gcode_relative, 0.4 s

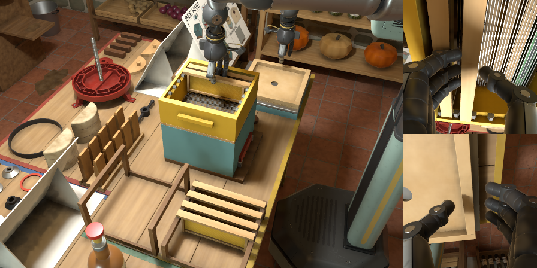R 372 -365 115, -2 -6 -100, -9 -99 6, 41, tips 0 -30 145, 23 29 146, 0 29 147, -23 29 147. L 558 109 295, -2 -5 -100, 8 99 -5, 24, tips 0 22 144, 23 -19 146, 0 -19 146, -23 -19 146. Base. Camera 285 1188 1084, 21 -69 -69, -96 -28 -1

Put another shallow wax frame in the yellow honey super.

T1 G91 G1 X0.1 Y-0.6 Z-0.3 A0.0 B0.0 C0.0 S41.9
T2 G91 G1 X-8.7 Y28.5 Z31.6 A0.0 B0.0 C0.0 S26.7
T2 M100 (thumb) 0.0 0.2 1.1
T2 M100 (index) 0.0 1.1 -0.4
T2 M100 (middle) 0.0 0.8 0.1
T2 M100 (ring) 0.0 1.1 -0.4
